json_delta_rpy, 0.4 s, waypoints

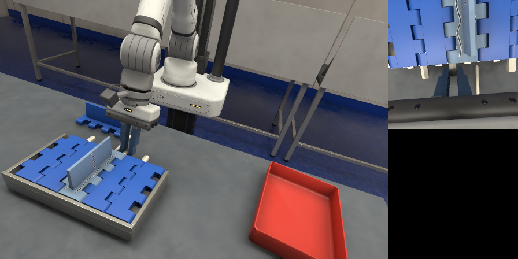R 608 33 47, 21 -2 -98, -8 -100 0, 12. Camera 1004 236 414, -83 -11 -55, -23 96 16

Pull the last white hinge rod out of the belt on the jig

{"arm": {"position": {"x": -23.4, "y": 2.4, "z": 0.7}, "grip": 0.00}}
